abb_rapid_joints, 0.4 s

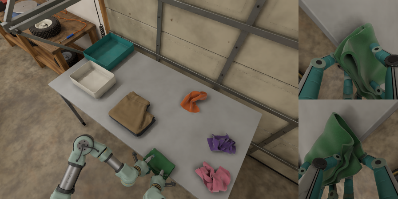R joints 110 25 -116 123 -148 77 77, 537 -54 838, 62 14 -78, -76 -16 -63, 17, tips 0 -16 150, 13 10 146, -14 10 147. L joints 114 20 -120 119 -145 77 83, 547 51 837, 62 -7 -78, 77 -9 63, 42, tips 0 57 152, 13 -8 146, -13 -8 146. Torso joints 198. Base. Camera 338 -113 1959, 45 33 -83, 59 -81 0
T_ROB_R: MoveAbsJ [110.3,24.7,-115.5,122.5,-147.6,77.1,76.5], vmax, fine, tool0;
T_ROB_R: g_MoveTo 17.0;
T_ROB_R: Set_thumb [0.0,-16.4,149.7];
T_ROB_R: Set_index [12.8,10.2,146.5];
T_ROB_R: Set_middle [-13.8,9.6,147.1];
T_ROB_L: MoveAbsJ [113.5,19.6,-119.7,119.1,-144.6,76.7,83.3], vmax, fine, tool0;
T_ROB_L: g_MoveTo 42.4;
T_ROB_L: Set_thumb [0.0,57.1,151.6];
T_ROB_L: Set_index [13.0,-7.8,146.3];
T_ROB_L: Set_middle [-13.0,-7.9,146.4];
Set_torso [198.5];
Set_base [0.0,0.0,0.0];

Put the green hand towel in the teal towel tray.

T_ROB_R: g_MoveTo 2.2;
T_ROB_R: Set_thumb [0.0,-9.4,147.0];
T_ROB_R: Set_index [14.3,8.4,146.8];
T_ROB_R: Set_middle [-14.3,8.4,146.6];
T_ROB_L: g_MoveTo 32.6;
T_ROB_L: Set_thumb [0.0,41.7,150.5];
T_ROB_L: Set_index [12.9,-7.7,146.3];
T_ROB_L: Set_middle [-12.9,-7.9,146.4];
